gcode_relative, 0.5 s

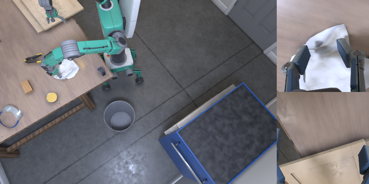R 463 -115 974, 0 0 -100, 98 -17 0, 114. L 561 292 830, 2 -1 -100, 75 -66 2, 47. Base. Camera 124 1041 2225, -13 -30 -95, -97 25 5

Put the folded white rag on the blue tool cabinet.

T2 G91 G1 X-65.4 Y3.8 Z15.3 A0.5 B0.6 C-15.6 S77.8
